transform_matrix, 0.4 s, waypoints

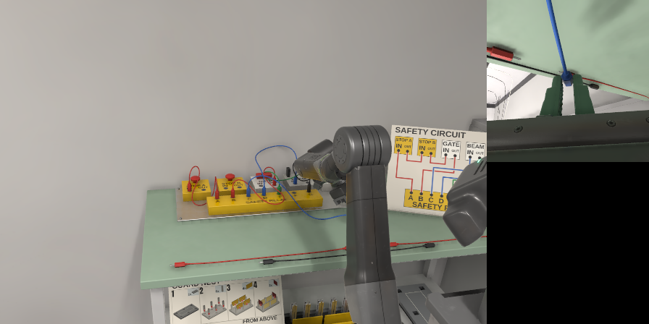R 490 -157 910, -44 -46 -77, 69 -72 4, 13. Base. Camera -498 411 1575, 89 -17 -41, -18 -98 2
matrix: 0.571 0.694 -0.439 0.490 0.519 -0.719 -0.462 -0.157 -0.636 0.036 -0.771 0.910; gripper: 0.013
base: 0.000 0.000 0.000

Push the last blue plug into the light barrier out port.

matrix: 0.833 0.528 -0.163 0.561 0.478 -0.837 -0.267 -0.141 -0.277 0.144 -0.950 0.988; gripper: 0.000
